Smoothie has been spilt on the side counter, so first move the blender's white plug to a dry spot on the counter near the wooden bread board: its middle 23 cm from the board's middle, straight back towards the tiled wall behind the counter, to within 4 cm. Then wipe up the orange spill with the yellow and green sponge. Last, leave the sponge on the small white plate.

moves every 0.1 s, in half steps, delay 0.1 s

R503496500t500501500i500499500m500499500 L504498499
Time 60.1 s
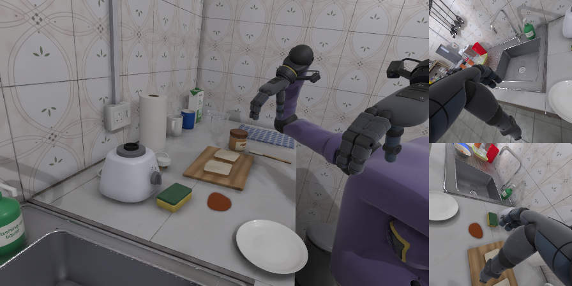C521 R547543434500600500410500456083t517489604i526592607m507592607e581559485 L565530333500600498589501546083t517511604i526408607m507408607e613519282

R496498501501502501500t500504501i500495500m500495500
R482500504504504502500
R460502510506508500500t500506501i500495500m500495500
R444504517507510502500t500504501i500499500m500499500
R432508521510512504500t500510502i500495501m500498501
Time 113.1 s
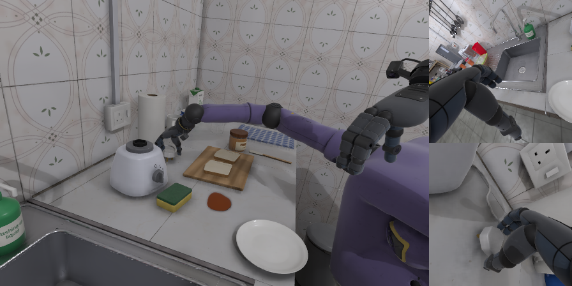C521 R468600476508597525405500530061t517503607i526579607m507579607e563551471 L565531333500600498589501546083t517511604i526408607m507408607e613519282

R503510497
R503504497
R504500499
hold
hold
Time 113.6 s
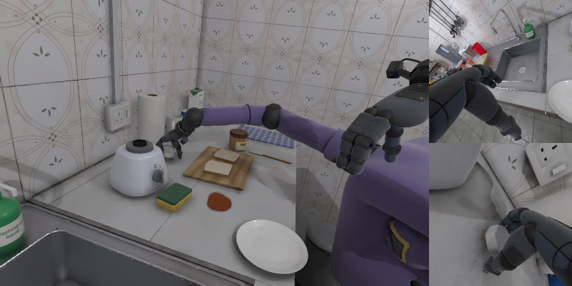C521 R469603476508597525405500530065t517500606i526581607m507581607e563552471 L565531333500600498589501546083t517511604i526408607m507408607e613519282

hold
Rt500511500i500489500m500489500
hold
Rt500511500i500489500m500489500
Rt500510500i500490500m500490500
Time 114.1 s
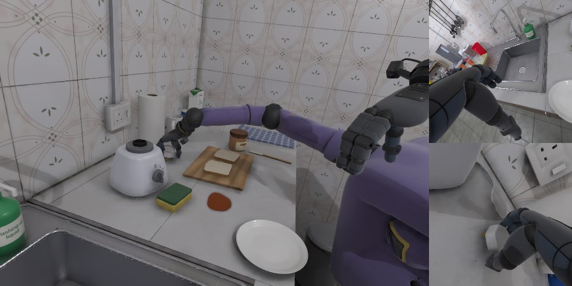C521 R469603476508597525405500530046t517509606i526571607m507571607e563552471 L565531333500600498589501546083t517511604i526408607m507408607e613519282

Rt500497500i500499500m500495500
Rm500494499
Rt501504500i500496499m500497499
Rt501514499i500492498m500495499
Rt502522497i500488497m500493498
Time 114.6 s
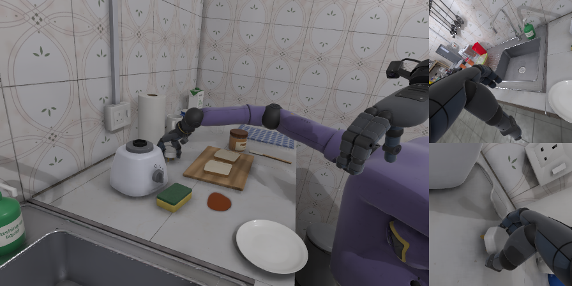C521 R469603476508597525405500530043t516508606i526567607m507567607e563552471 L565531333500600498589501546083t517511604i526408607m507408607e613519282

Rt502522496i500487496m500493498
Rt502522496i500485496m500491498
hold
hold
Rt503521497
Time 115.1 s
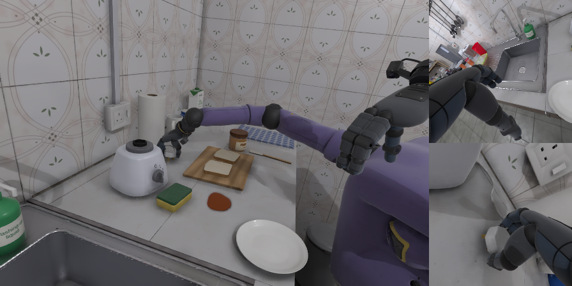C521 R469603476508597525405500530041t515510605i526566606m507566606e563552471 L565531333500600498589501546083t517511604i526408607m507408607e613519282

hold
hold
R503492500499496501500
R503488503499492501500
R504484507500488500500
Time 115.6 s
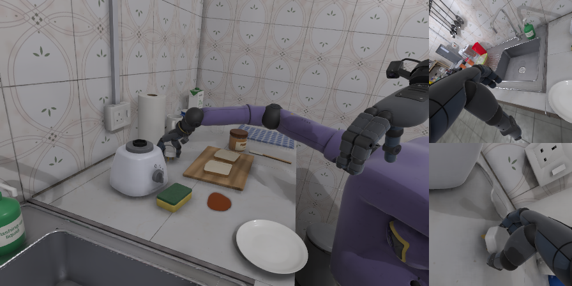C521 R468602476507597524404500528041t515510606i526566606m507566606e563552471 L565531333500600498589501546083t517511604i526408607m507408607e613519282

R505482511500484500500
R505484511500482500500
R505490511501480501500t505521497
R504492513501478501500
R505494514500476500500
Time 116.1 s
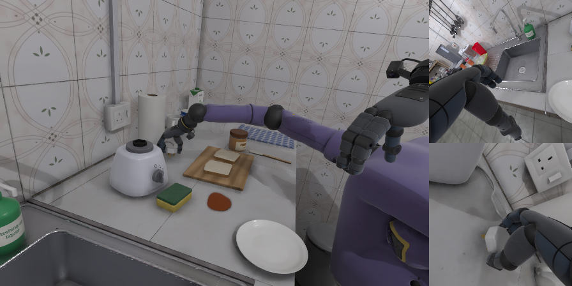C521 R469600479503597526401500512041t516510606i526566606m507566606e566553474 L565531333500600498589501546083t517511604i526408607m507408607e613519282

R507494513500478500500
R508494514500478500500
R505494514499478501500
R504496516499478501500
R503496514500478500500
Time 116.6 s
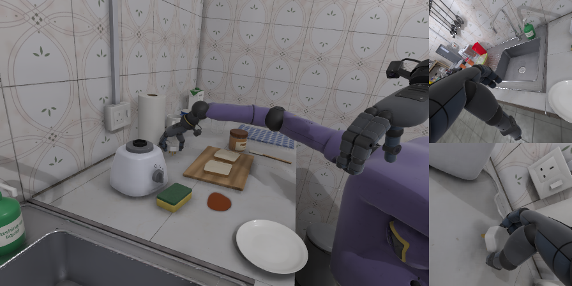C521 R469599483496597525401499488041t517510606i526566606m507566606e569555477 L565531333500600498589501546083t517511604i526408607m507408607e613519282

R501496513500478500500
R498496513501478501500
R498498516501478501500
R498500516500478500500t501521497i500487497
R498500513500478500500
